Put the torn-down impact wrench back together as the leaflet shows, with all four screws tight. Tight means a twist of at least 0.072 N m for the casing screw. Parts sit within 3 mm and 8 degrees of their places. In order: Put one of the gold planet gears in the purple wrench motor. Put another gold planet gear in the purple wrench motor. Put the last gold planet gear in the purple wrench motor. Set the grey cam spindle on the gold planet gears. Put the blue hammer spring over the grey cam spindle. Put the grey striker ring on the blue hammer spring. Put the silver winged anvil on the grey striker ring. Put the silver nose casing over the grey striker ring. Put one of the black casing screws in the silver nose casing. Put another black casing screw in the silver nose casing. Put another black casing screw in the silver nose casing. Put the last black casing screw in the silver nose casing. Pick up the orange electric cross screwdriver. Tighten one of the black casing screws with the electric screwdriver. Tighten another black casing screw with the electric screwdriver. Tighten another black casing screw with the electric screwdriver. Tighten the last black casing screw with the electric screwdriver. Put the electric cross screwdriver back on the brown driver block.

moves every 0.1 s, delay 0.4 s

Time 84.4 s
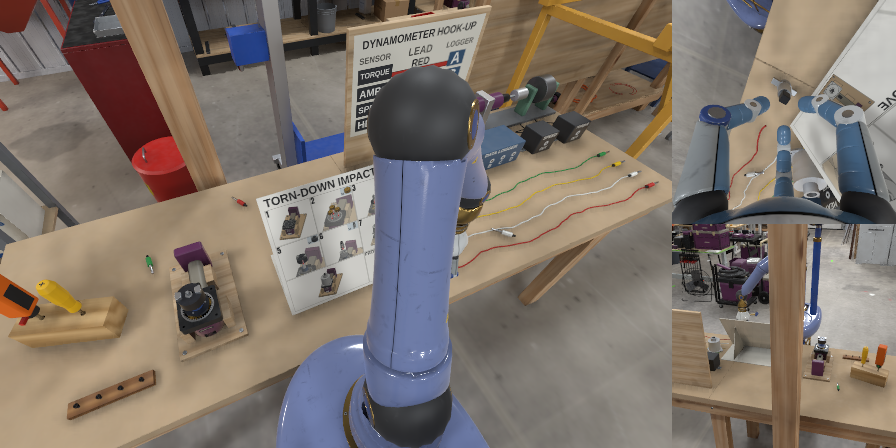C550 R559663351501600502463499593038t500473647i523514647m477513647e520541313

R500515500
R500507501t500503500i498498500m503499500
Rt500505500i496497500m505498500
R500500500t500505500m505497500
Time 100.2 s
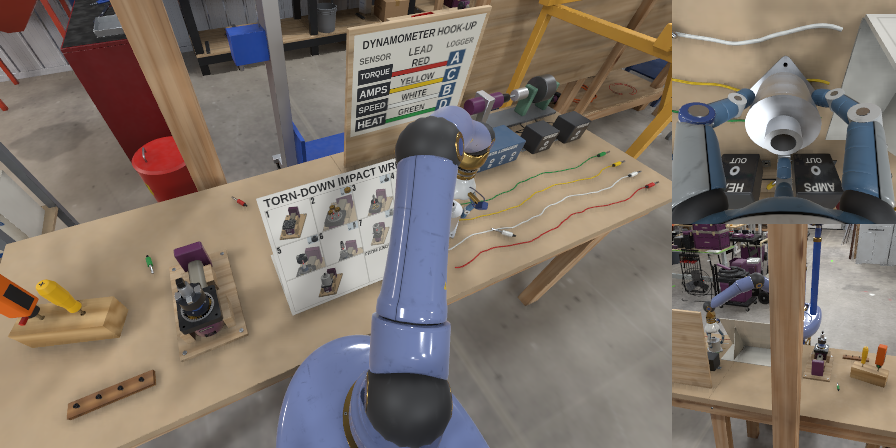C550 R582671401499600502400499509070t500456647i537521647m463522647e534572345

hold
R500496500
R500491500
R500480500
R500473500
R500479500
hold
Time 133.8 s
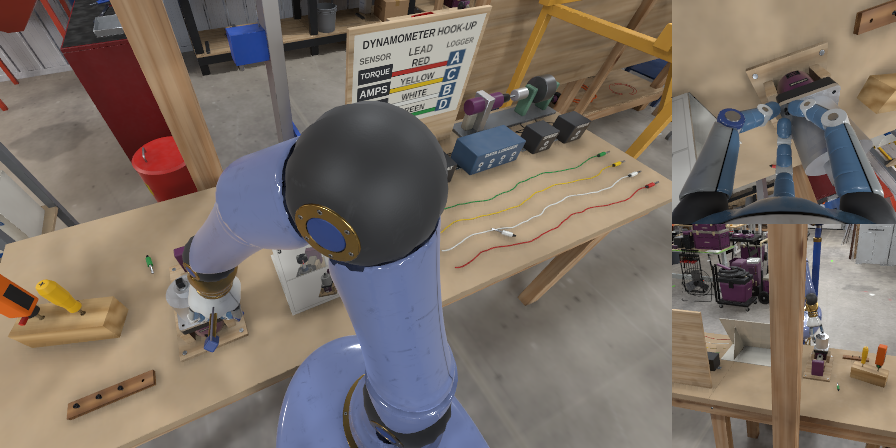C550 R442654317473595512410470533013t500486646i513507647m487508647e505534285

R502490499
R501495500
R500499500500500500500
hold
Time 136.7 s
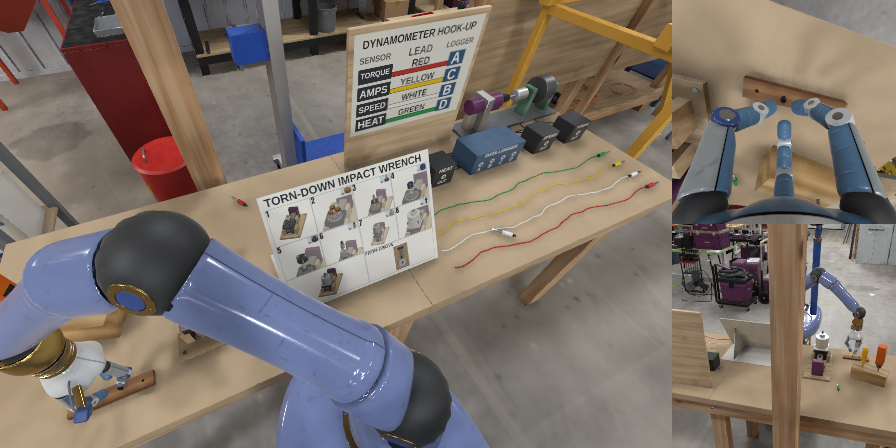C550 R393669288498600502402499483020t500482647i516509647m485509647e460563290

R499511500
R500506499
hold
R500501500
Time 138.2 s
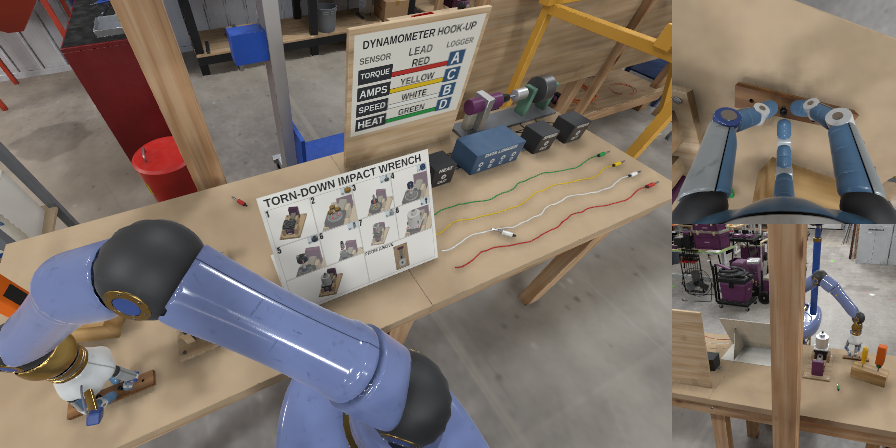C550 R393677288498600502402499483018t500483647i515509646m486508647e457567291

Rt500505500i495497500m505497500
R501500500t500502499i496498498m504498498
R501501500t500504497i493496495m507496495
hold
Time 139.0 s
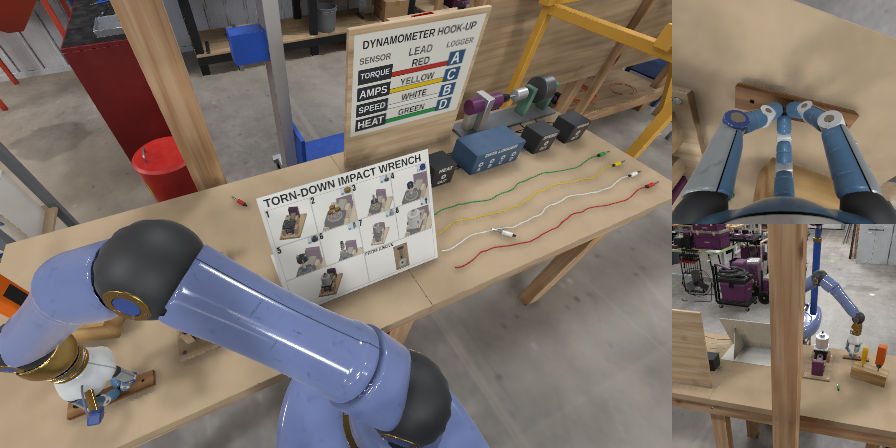C550 R393677288498600502402499483005t500489647i510506647m492505647e457567291

hold
R500501500
hold
hold
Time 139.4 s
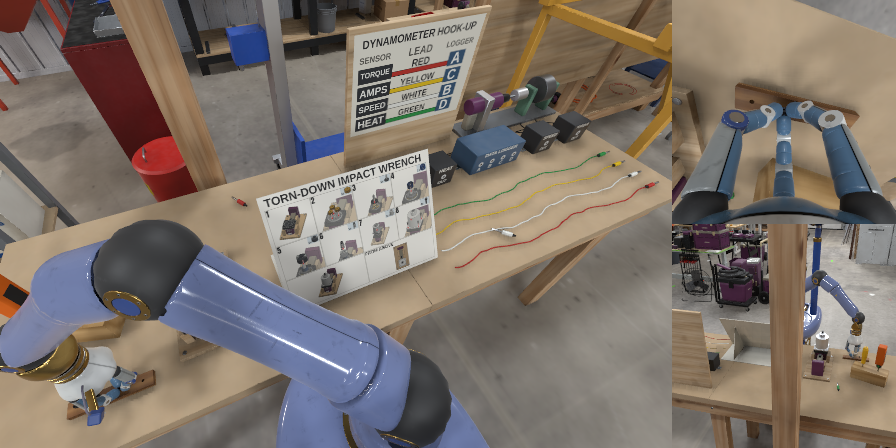C550 R393677288498600502402499483004t500490647i510506647m492504647e457567291

hold
Ri495496497
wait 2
R500499500
R500497500499500499500
R500496500
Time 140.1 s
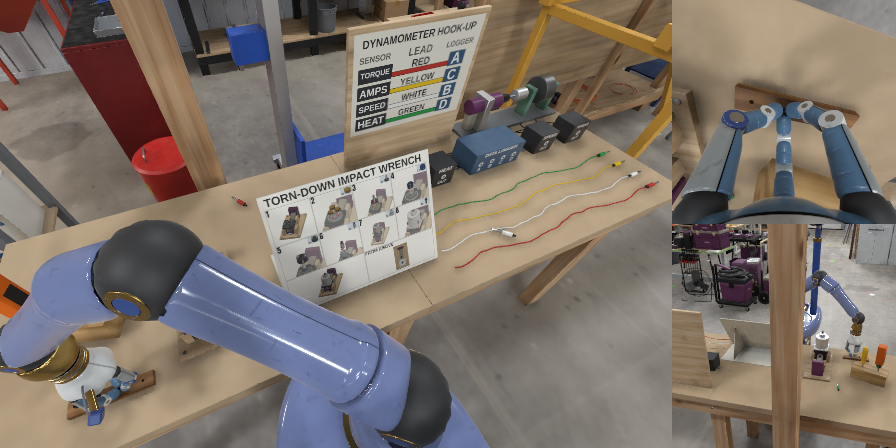C550 R393677288498600502402499483004t500490646i510506647m492504647e457567291

R500496501
hold
hold
hold
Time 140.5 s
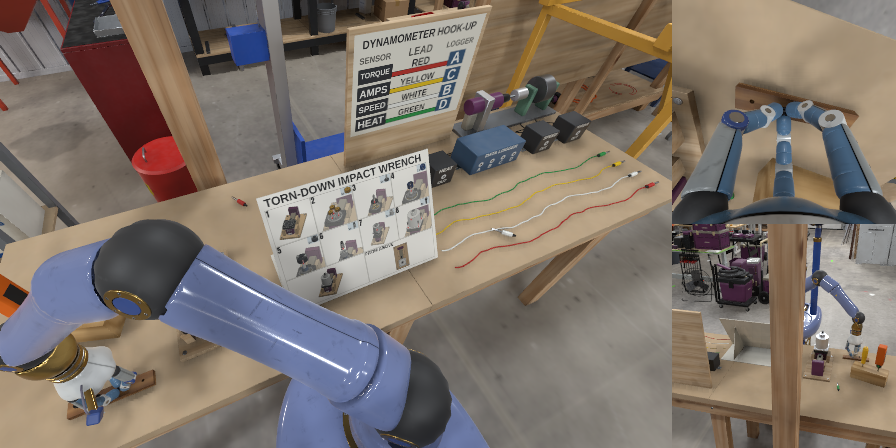C550 R393676288499600501402500483004t500490646i510506647m492504647e457567291

R500495500
R502490500
R507483502501500500500
R513478506502500499500
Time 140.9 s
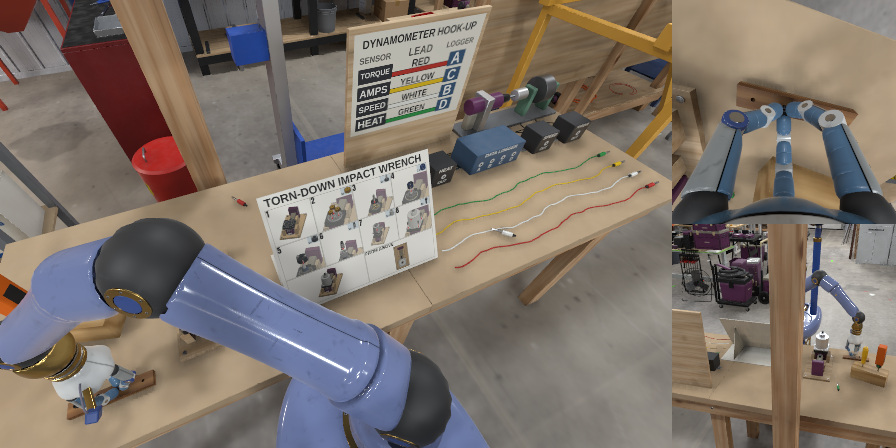C550 R393676288499600501402500483004t500490646i510506647m492504647e457567291

R523472513506500498500
R532468519509500496500
R537465521512500495500
R539465522513500494500
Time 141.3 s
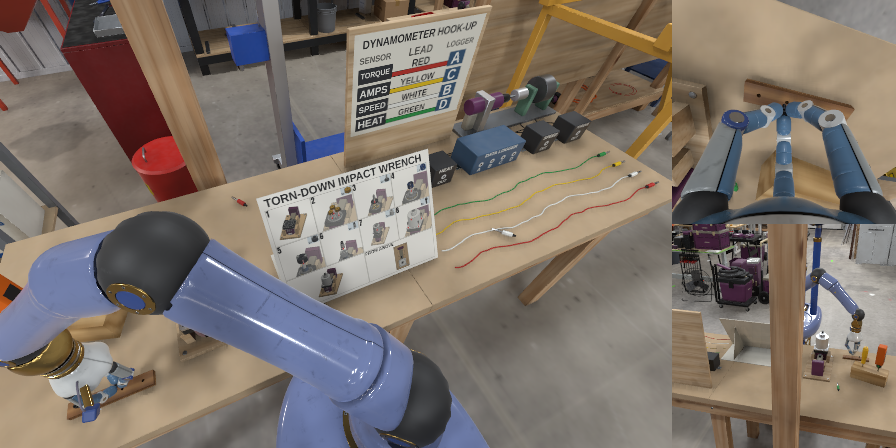C550 R395670289499600502402500483004t500490646i510506647m492504647e459564291

R538469522512500494500
R534474521509500495500
R527482518506500497500
R521491517504500498500
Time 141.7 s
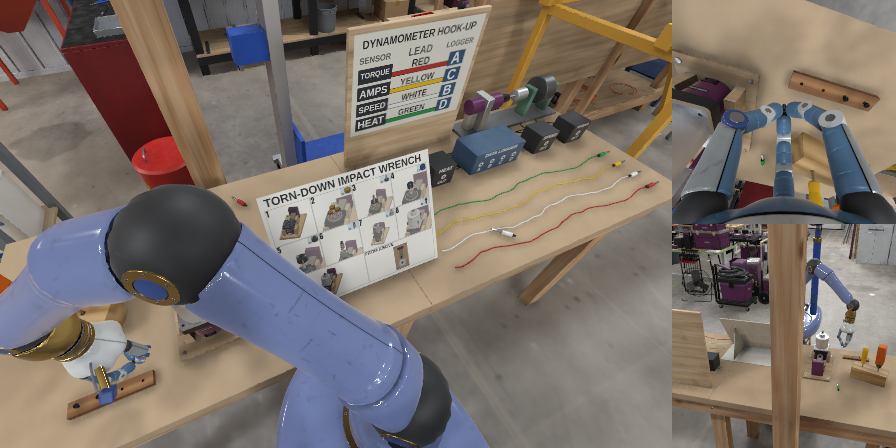C550 R408657297504599516402506483004t500490646i510505647m492504647e469552288

R513503513503501498500
R506510510
R501509505500500499500
hold
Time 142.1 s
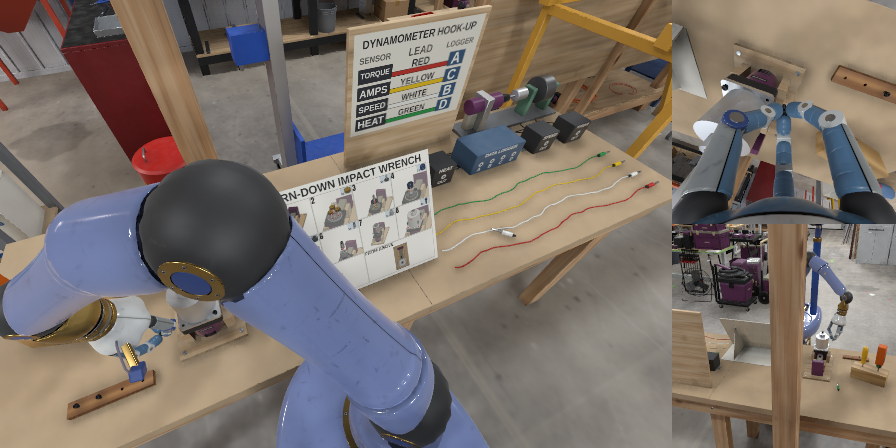C550 R421647306508596527402513484004t500490646i510505647m492504647e480544284

hold
hold
R500500500
R501501502
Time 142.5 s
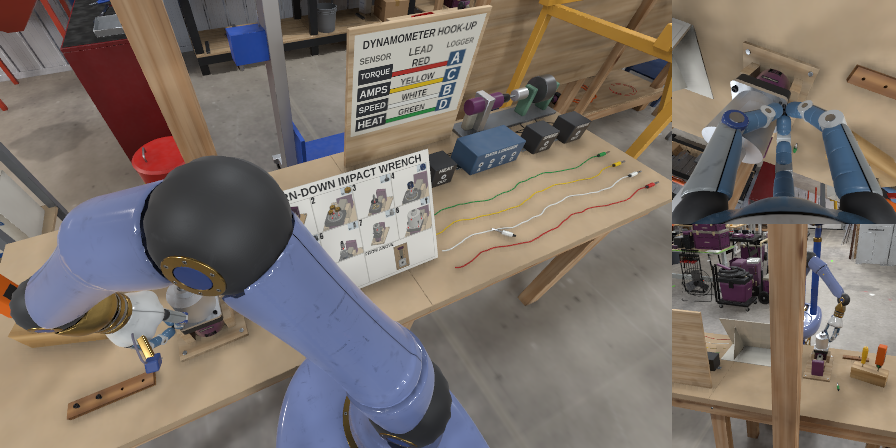C550 R424650309510595528402514485004t500490646i510505647m492504647e481544285

R502503503
R502503503
R501502502i494496497m505498498
R501502501
R501502501
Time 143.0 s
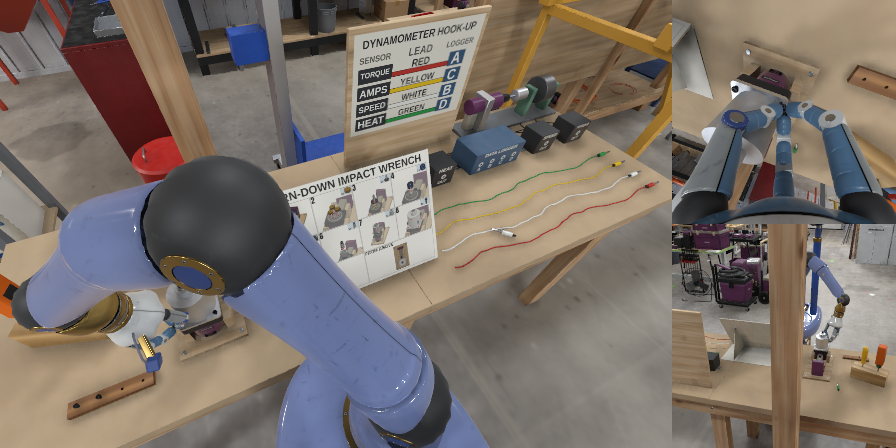C550 R424651310510595528402514485004t500490646i510505647m492504647e481544285

R500502501
hold
R501501500
hold
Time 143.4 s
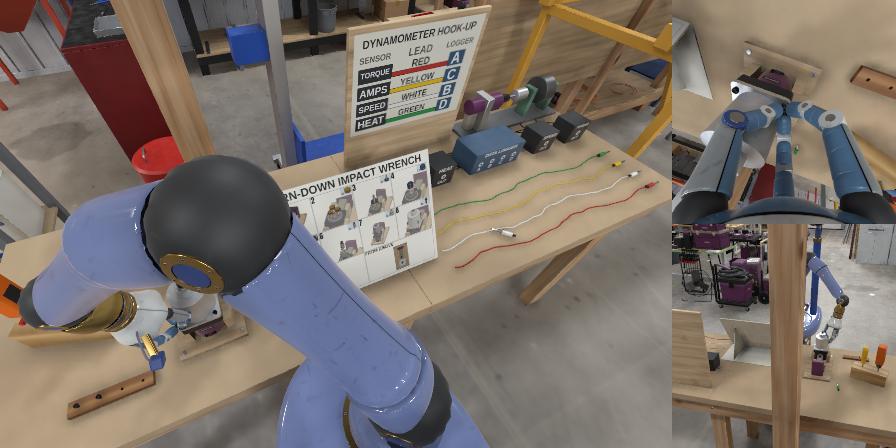C550 R424652311510595528402514485005t500490646i510505647m492505647e480544286

R501500499
R500500499
R499500499
R499500499
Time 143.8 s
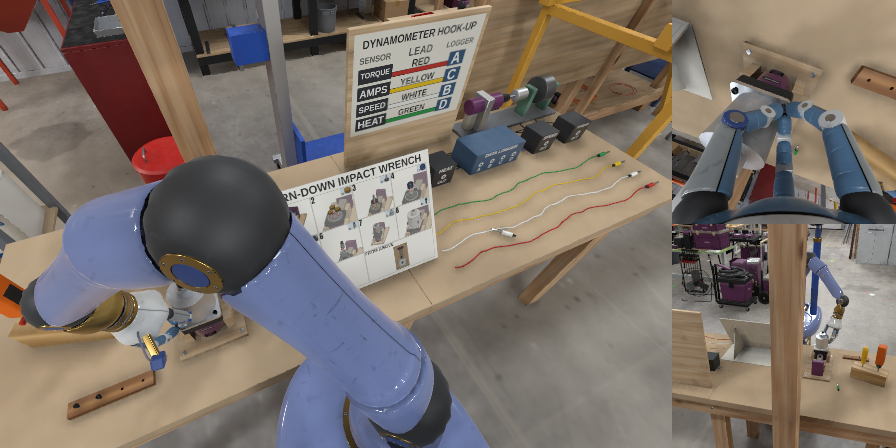C550 R424652311510595528402514485004t500490646i510505647m492505647e480544286

hold
R499500500
R499501501
hold
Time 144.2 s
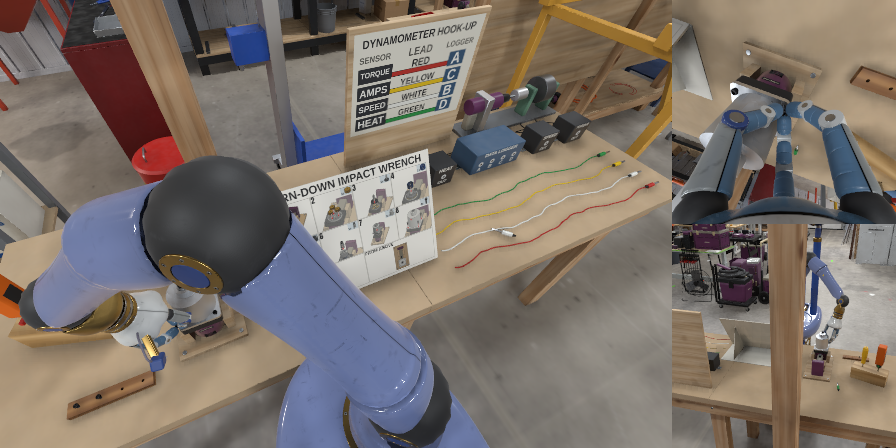C550 R424652310510595528402514485005t500490646i510505647m492505647e480544286

R500500502
R501500502
hold
hold
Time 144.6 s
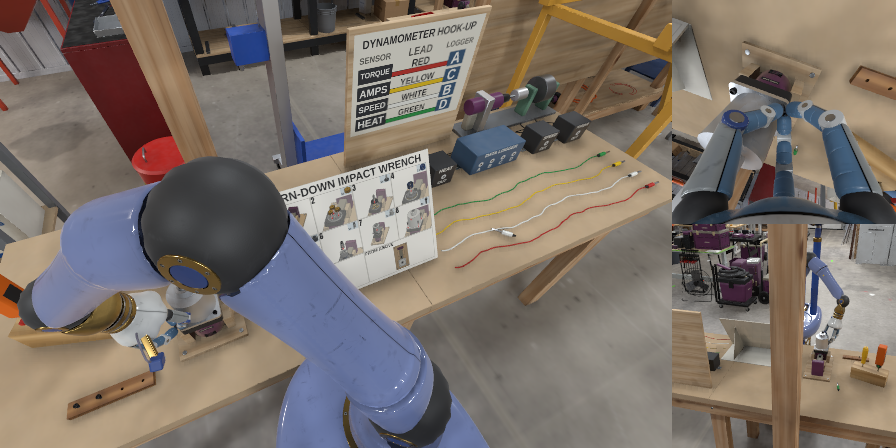C550 R424652310510595528402515485005t500490646i510505647m492505647e480544286

R501500500
R500500500
hold
R499501499
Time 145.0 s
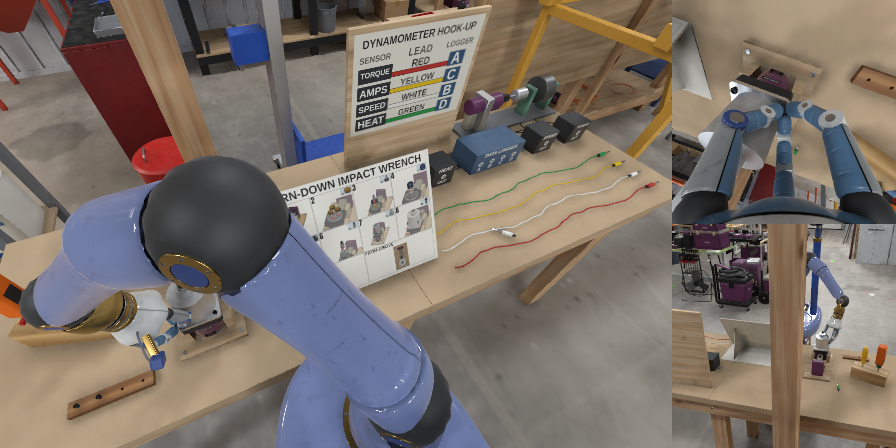C550 R424652311510595528402514485005t500490646i510505647m492505647e480544286

R500500499
R500500499
Rt501504498i493497497m505496497
R501500499
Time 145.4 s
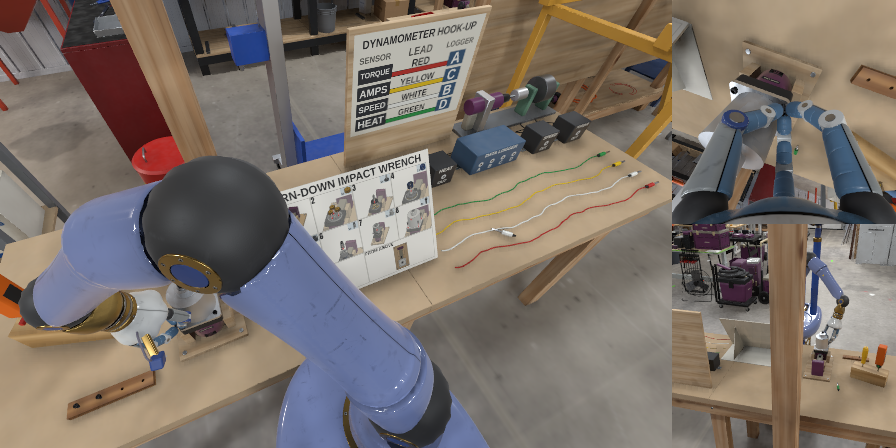C550 R424652311510595528402514485005t500490646i510505647m492505647e480544286

R501500500
R501500501
R501501501
R501500501
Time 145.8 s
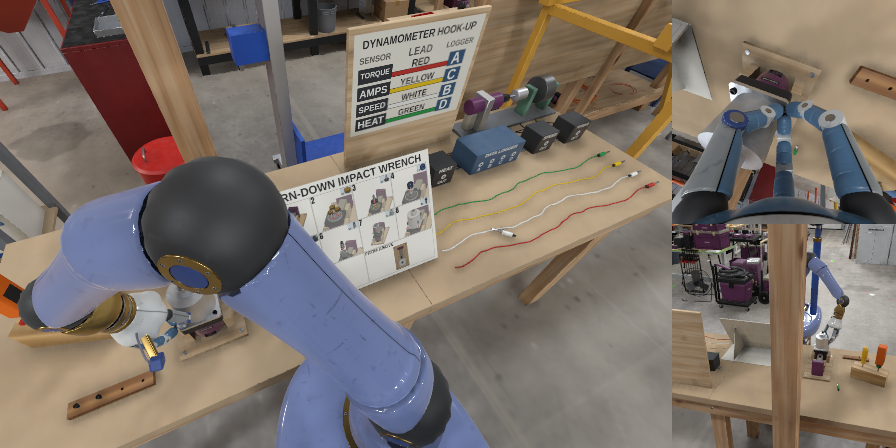C550 R424652310510595528402514485005t500490646i510506647m492505647e480544286

R501500501
R500501502
hold
R500500501
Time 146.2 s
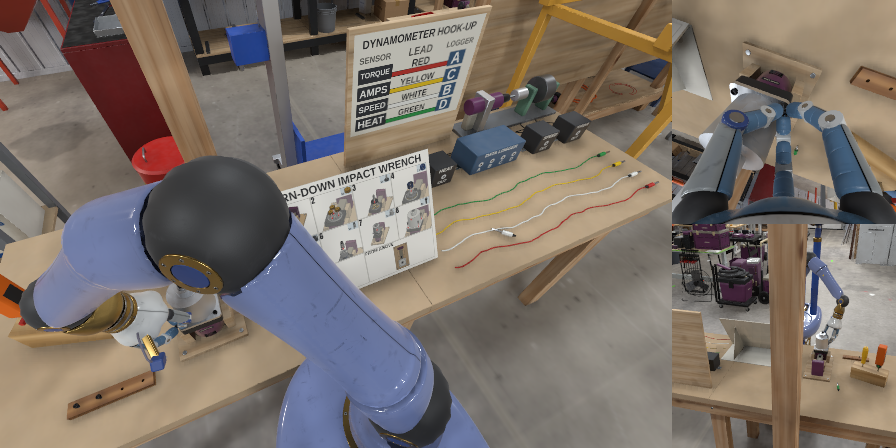C550 R424652310510595528402514485004t500490646i510506647m492504647e480544286

Ri494495496m506498497
hold
R500500500
hold
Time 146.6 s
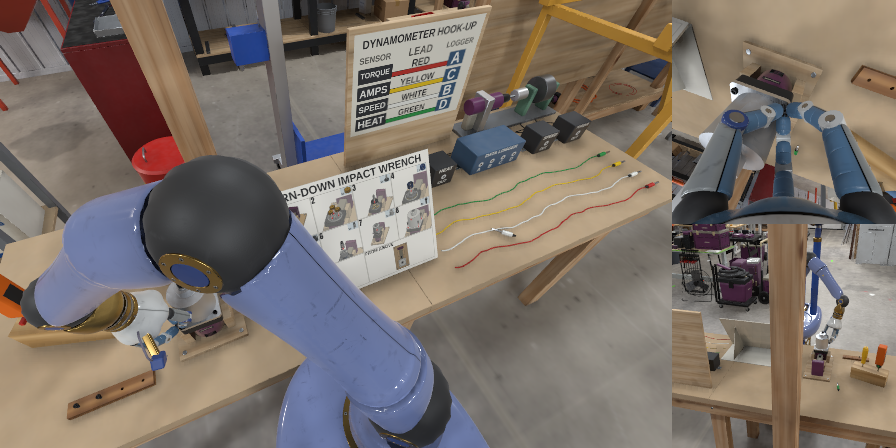C550 R424652311510595528402514485004t500490646i510506647m492504647e480544286

hold
hold
hold
R501500500
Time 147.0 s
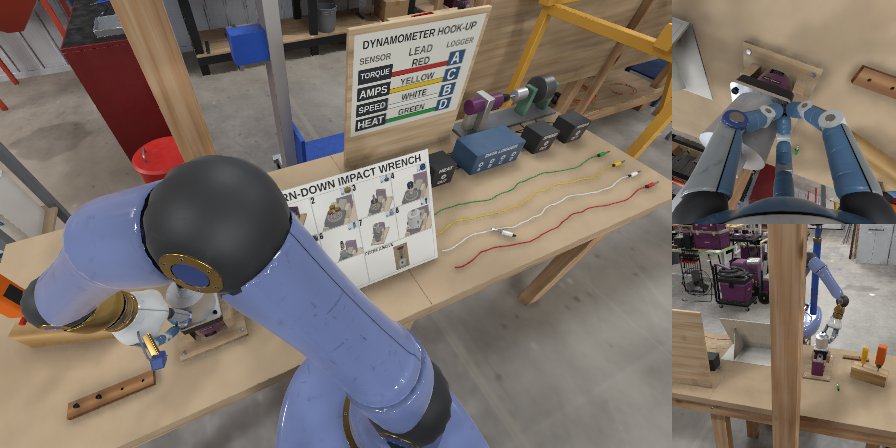C550 R424652311510595528402514485004t500490646i510505647m492505647e480544286

R502500500
R501500499
hold
R500500499
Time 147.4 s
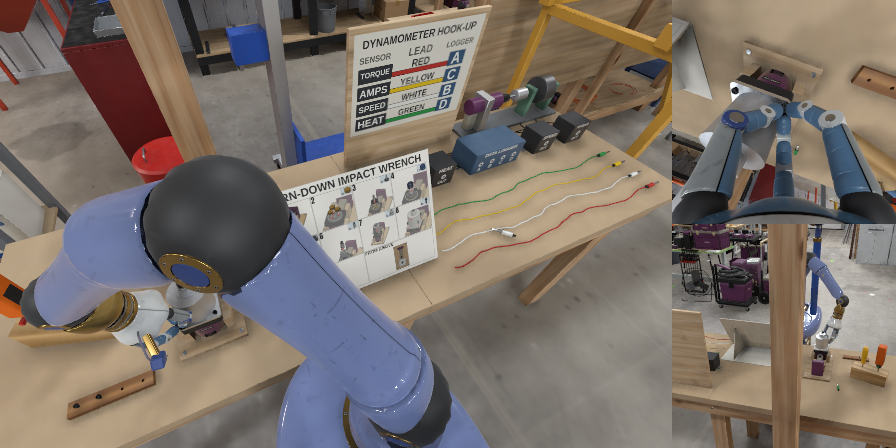C550 R424652311510595528402514485004t500490646i510505647m492505647e480544286

R500500499
R499500499
hold
R499501500
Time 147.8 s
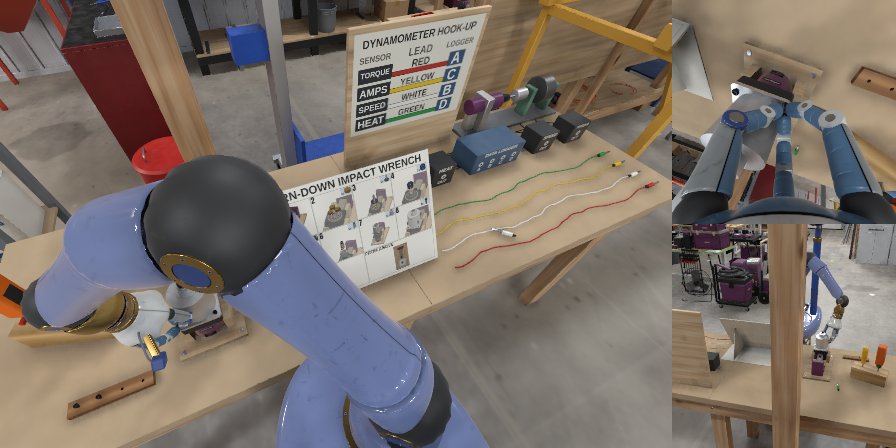C550 R425652311510595528402514485004t500490646i510505647m492505647e480544286

R499501500
R498500501
hold
R500501501
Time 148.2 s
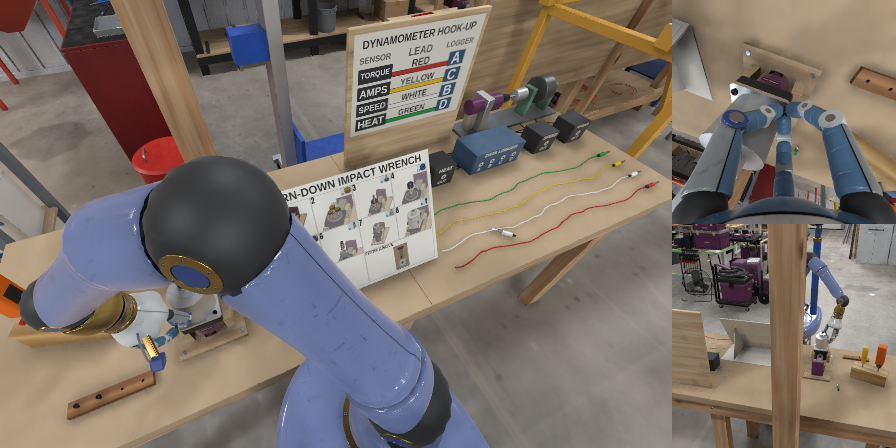C550 R424652310510595528402514485004t500490646i510505647m492505647e480544286

R500501501t501504498i493497497
R501500502
hold
R501500501
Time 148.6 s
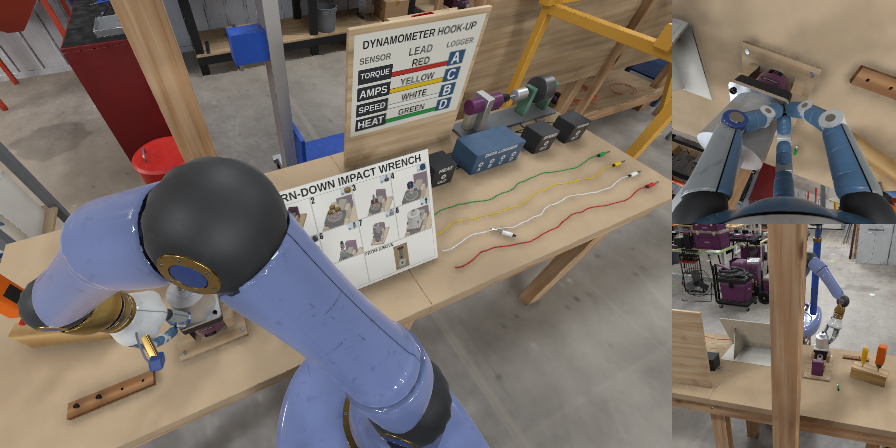C550 R424652310510595528402515485004t500490646i510505647m492505647e480544286

R501500500
R501500500
hold
hold
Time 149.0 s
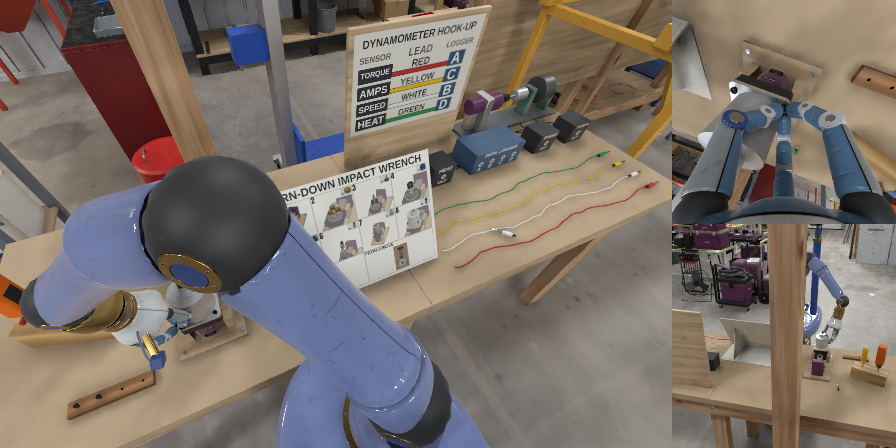C550 R424652311510595528402514485004t500490646i510506647m492505647e480544286

hold
R501500501
hold
R502500501
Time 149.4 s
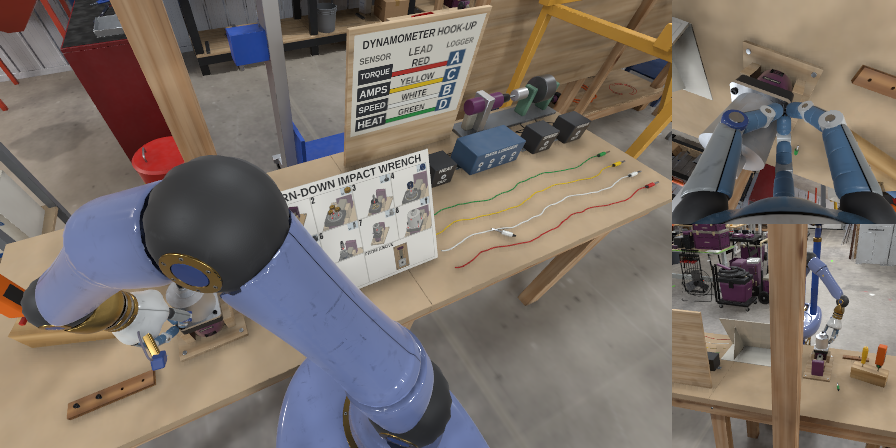C550 R424652311510595528402514485004t500490646i510506647m492505647e480544286

hold
R501500499
R500500498i494495496
hold
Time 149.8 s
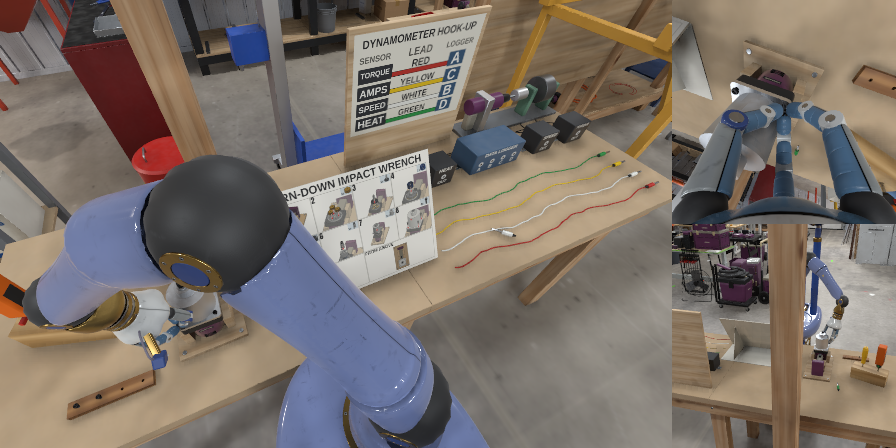C550 R425652311510595528402514485004t500490646i510506647m492505647e480544286

R499500499
R499501499
hold
R499500499
